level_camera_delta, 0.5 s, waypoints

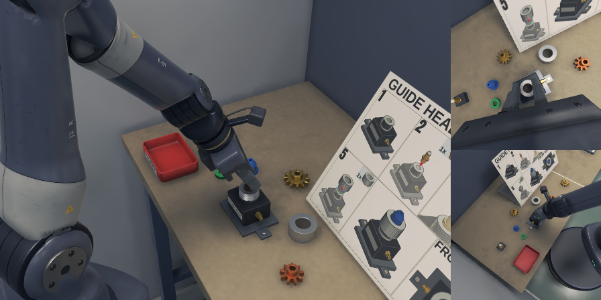R 40 636 691, 49 86 14, 26 1 -97, 26. Camera 736, -1 64 77, 100 1 0

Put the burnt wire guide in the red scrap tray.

R500506499500500500482
